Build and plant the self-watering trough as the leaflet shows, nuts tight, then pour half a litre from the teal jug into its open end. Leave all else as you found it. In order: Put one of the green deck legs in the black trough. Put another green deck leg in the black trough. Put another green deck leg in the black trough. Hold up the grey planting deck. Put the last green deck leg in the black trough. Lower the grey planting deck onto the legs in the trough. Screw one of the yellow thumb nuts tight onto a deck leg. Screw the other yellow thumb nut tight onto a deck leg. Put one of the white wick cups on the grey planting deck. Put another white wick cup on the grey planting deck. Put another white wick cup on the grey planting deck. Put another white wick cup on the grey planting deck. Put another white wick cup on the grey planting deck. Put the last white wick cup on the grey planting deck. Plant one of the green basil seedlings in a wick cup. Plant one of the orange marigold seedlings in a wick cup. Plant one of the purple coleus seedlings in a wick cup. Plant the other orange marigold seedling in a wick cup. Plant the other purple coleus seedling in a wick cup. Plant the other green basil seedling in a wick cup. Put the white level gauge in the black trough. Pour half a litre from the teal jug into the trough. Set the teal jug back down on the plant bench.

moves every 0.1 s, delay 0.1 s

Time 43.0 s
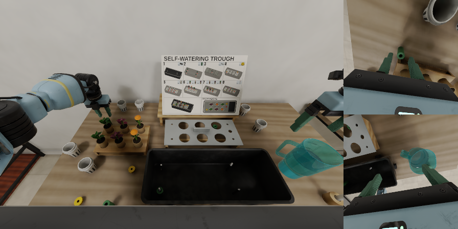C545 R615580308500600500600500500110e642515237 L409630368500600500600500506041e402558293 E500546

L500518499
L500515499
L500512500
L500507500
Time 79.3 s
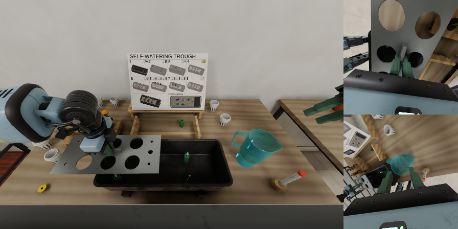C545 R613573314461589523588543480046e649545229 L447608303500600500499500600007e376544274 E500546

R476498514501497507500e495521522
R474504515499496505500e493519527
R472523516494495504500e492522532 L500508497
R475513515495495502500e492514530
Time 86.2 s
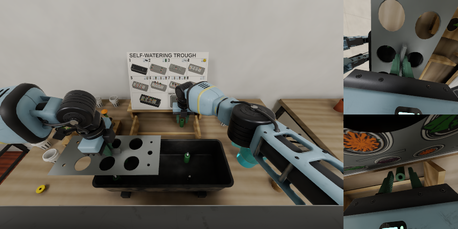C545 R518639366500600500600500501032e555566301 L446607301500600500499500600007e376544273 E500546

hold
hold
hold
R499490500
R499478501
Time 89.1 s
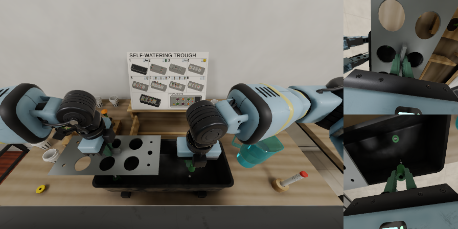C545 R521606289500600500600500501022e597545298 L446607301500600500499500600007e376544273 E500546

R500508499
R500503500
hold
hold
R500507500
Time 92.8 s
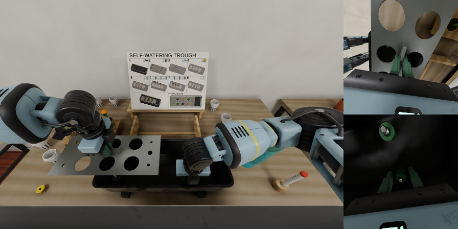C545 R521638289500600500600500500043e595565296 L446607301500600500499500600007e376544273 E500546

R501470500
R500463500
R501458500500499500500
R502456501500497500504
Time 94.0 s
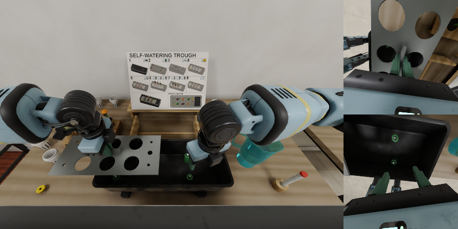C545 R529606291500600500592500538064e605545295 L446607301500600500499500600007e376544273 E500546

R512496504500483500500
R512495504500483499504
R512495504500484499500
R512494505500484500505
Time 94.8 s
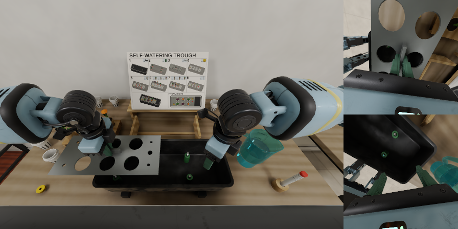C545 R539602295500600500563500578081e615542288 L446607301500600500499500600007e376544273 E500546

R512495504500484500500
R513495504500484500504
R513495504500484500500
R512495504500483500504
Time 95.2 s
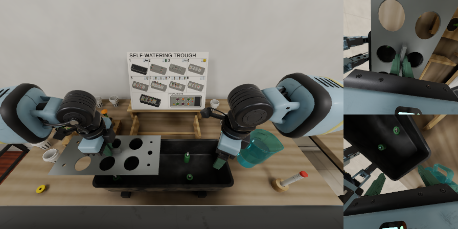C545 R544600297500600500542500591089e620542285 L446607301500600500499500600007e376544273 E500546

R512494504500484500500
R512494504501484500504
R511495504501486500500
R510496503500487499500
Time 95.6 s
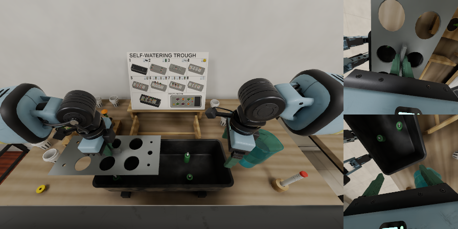C545 R549597299500600500519500598097e624541281 L446607301500600500499500600007e376544273 E500546

R508496503500489499500e505495495
R507497503500491500503
R506498502500493500500
R504498501500494500500
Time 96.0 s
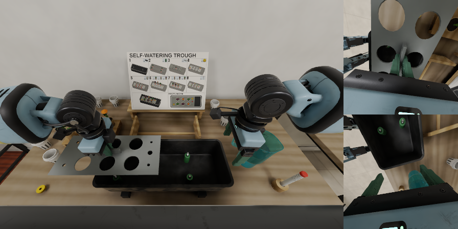C545 R553596300500600500504500600100e627540278 L447607301500600500499500600007e376544273 E500546

R502499501
R501499501500499500500
hold
R500500500
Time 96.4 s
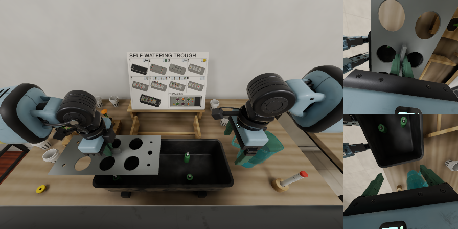C545 R554595300500600500499500600100e627540277 L446607301500600500499500600007e376544273 E500546

L501499500
L508499499
L516500499
L523501498
L527500498
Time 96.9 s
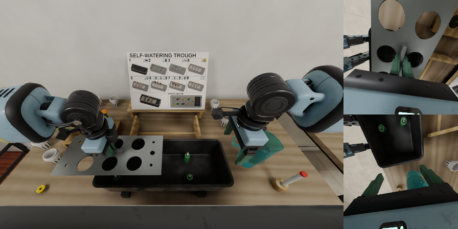C545 R554595300500600500499500600100e627540277 L450607301500600500499500600007e378544276 E500546

L531500497
L534500497
L535500498
L535500499
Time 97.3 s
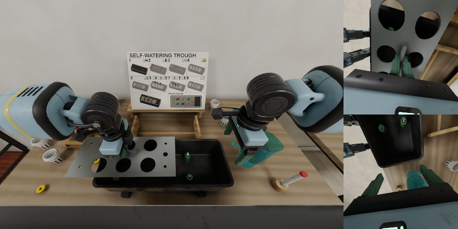C545 R554595300500600500499500600100e627540277 L463608300499600500499500600007e388545285 E500546

L534501499e531499520
L532502498
L527506498
L522510498
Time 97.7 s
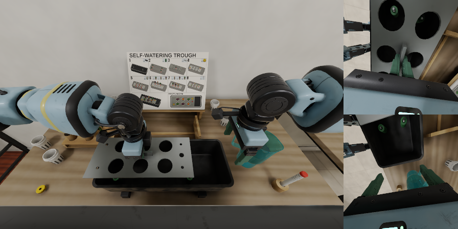C545 R554595300500600500499500600100e627540277 L477608300499600500499500600007e401545294 E500546

L513515499
L506517500
L502516500
L500514499
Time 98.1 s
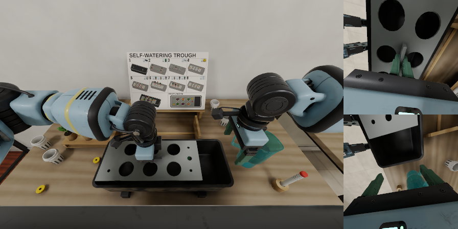C545 R554595300500600500499500600100e627540277 L484614299499600500499500600007e407549297 E500546

L499511499
L500508500
L501504501
hold
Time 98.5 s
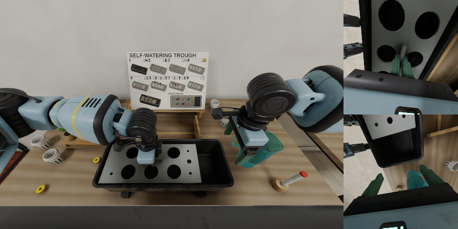C545 R554595300500600500499500600100e627540277 L484620299500600500499500600007e408552297 E500546

hold
hold
L500503500
L500508501
L500510501
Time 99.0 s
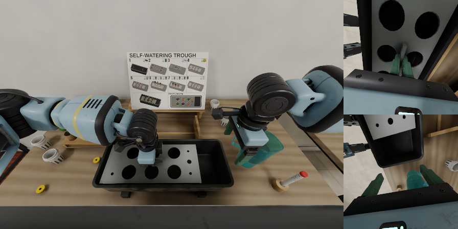C545 R554595300500600500499500600100e627540277 L484621299500600500499500600007e408553297 E500546

L500508500
L500504500
hold
hold
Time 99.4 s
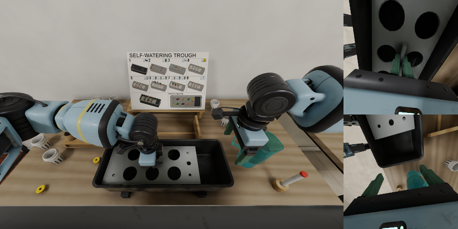C545 R554595300500600500499500600100e627540277 L484624299500600500499500600007e408555297 E500546

hold
L501501500
L501503500
L501504500
L500504500
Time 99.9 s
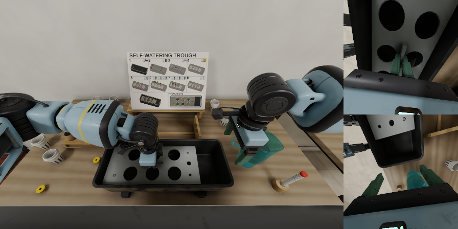C545 R554595300500600500499500600100e627540277 L484625299500600500499500600007e409555297 E500546

L500504499e502499501
L500503499
L500501500
L500500500
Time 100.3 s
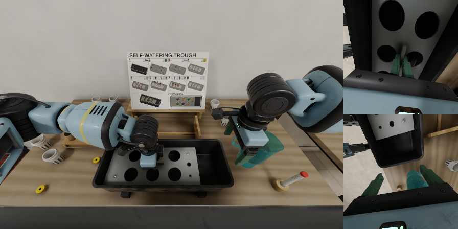C545 R554595300500600500499500600100e627540277 L484627299500600500499500600007e409555297 E500546

hold
hold
L500502500
L500504500
L500505500
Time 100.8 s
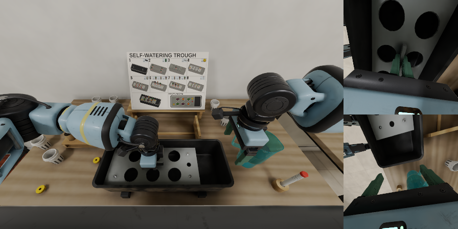C545 R554595300500600500499500600100e627540277 L484628299500600500499500600007e409556297 E500546

L500505500
L500505500
L500505500
L500507500
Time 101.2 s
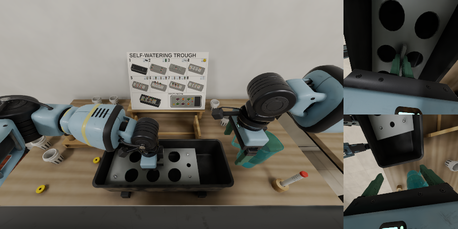C545 R554595300500600500499500600100e627540277 L484629299500600500499500600007e409557297 E500546

L500509500500500500522
hold
hold
hold
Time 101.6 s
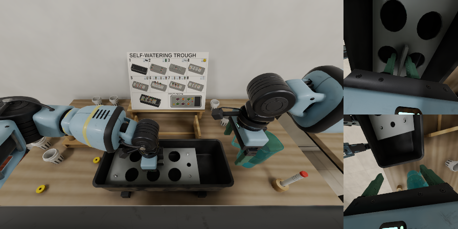C545 R554595300500600500499500600100e627540277 L484630299500600500499500600028e410557297 E500546

hold
hold
L499497502500496500504
L499489502500491500508
L500480501500488500500
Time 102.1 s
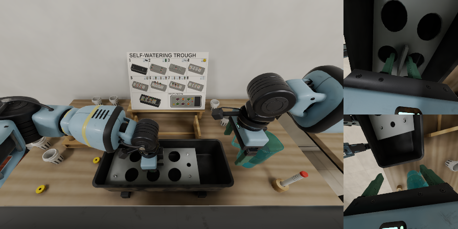C545 R554595300500600500499500600100e627540277 L484629299500600500495500600036e409557297 E500546

L500475500500486500504
L500472499500483500500
L499470501500481500503
L497472501500481500500
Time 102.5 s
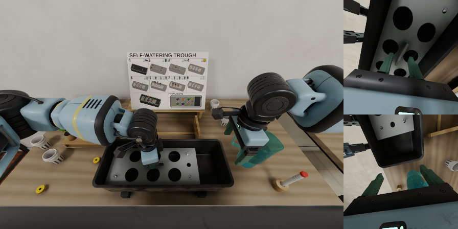C545 R554595300500600500499500600100e627540277 L484618299500600500473500596043e408553297 E500546

L493478501500481500500e492485497
L488486502500481500500
L484492504500482500500
L482497504499482500500
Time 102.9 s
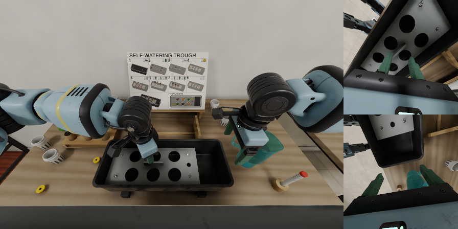C545 R554595300500600500499500600100e627540277 L480610300500600500447500585043e404547296 E500546

L481499503500481500504
L480500502500481500500
L480500502500481500500
L480500503500481500497
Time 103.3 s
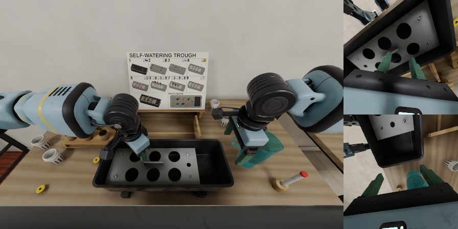C545 R554595300500600500499500600100e627540277 L472609301500600500425500566047e397547291 E500546

L481501503500482501500
L481500503500482501500
L481499503500481500500
L481499504500481500500
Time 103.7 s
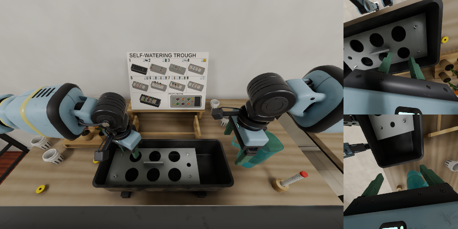C545 R554595300500600500499500600100e627540277 L464609302500600500410500543044e390548286 E500546

L481500503500481500500e486497488
L481500503500481500500
L481499503500482500504
L480499503500482500500
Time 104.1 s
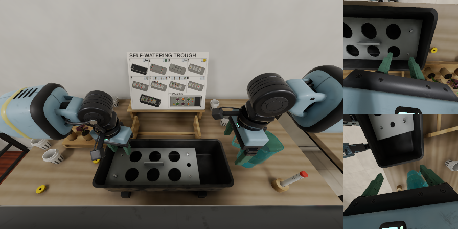C545 R554595300500600500499500600100e627540277 L455609304500600500401500516044e383547281 E500546

L480500503500481500500
L480500503500481500497
L481500504500482500500
L481500504500481500500
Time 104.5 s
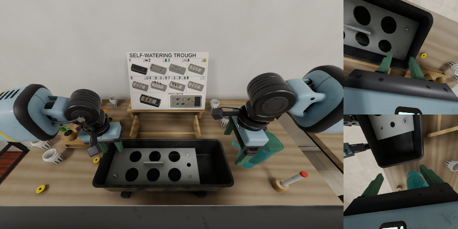C545 R554595300500600500499500600100e627540277 L448609305500600500400500491045e377547275 E500546

L480501504500481501500
L481501503500481501500
L481501503500481500500e491497487
L480501503500482500500
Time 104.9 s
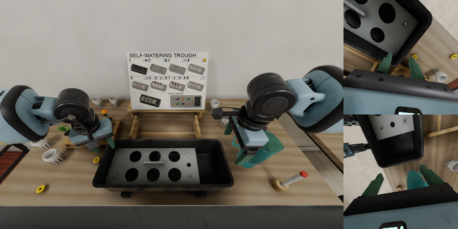C545 R554595300500600500499500600100e627540277 L439609307500600500408500461045e373548269 E500546

L480500503500482500500
L480501503500481500500
L481501504500481500500
L481501504500481500500
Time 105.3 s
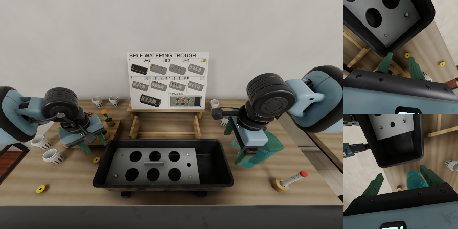C545 R554595300500600500499500600100e627540277 L430610308500600500423500437045e369547263 E500546

L482501503500481500500
L481500503500481500500
L481500504500482500500
L481501504500482500500
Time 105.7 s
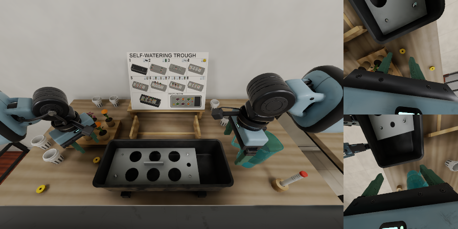C545 R554595300500600500499500600100e627540277 L423610309500600500441500419045e366548258 E500546

L482503503500481500504
L484510502500481501500
L488519501500483501500
L493527500500485500500
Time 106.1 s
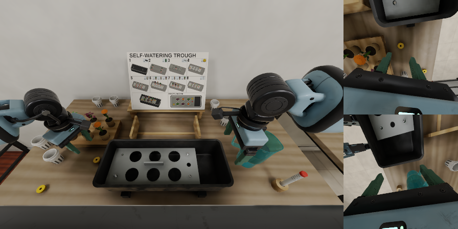C545 R554595300500600500499500600100e627540277 L415613311500600500468500405049e364549254 E500546

L498531500500487500500e501505502
L500530500500489500500
L500526501500492500503
L500521500500494500500
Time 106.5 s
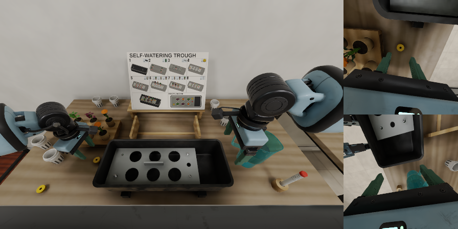C545 R554595300500600500499500600100e627540277 L413625311500600500486499401049e364551254 E500546

L500515500500496500495
L500508500500497500500
hold
hold
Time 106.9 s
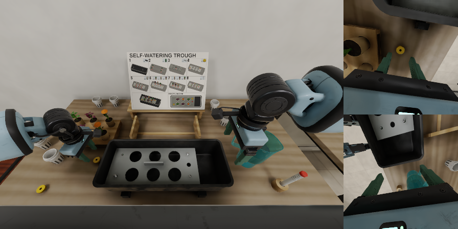C545 R554595300500600500499500600100e627540277 L414631311500600499492499400047e365554256 E500546

hold
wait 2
L500508501
L501517501501501500503
L501524500
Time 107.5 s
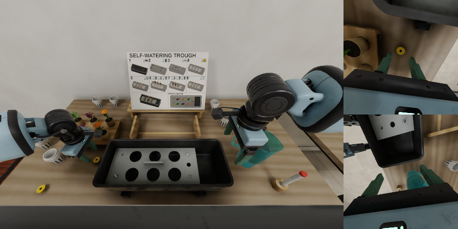C545 R554595300500600500499500600100e627540277 L414633311500600499492499400049e365554256 E500546

L500526500500500500494
L499524500
L500520500
L501516500
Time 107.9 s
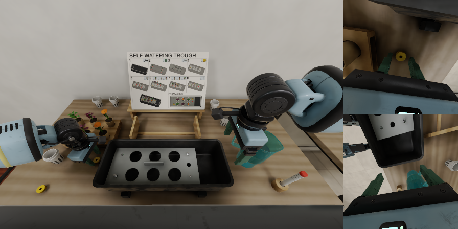C545 R554595300500600500499500600100e627540277 L414642311500600500492500400044e367558258 E500546

L500512500
hold
L500502500
hold
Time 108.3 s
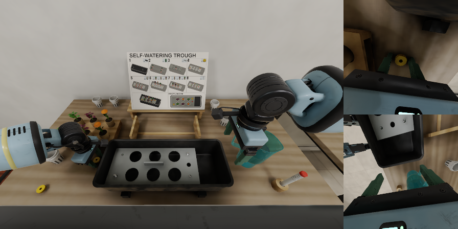C545 R554595300500600500499500600100e627540277 L414648311500600500492500400044e368560259 E500546

L500500500500500500460
L500500500500500500460
L500500500500500500460
L500500500500500500472
hold
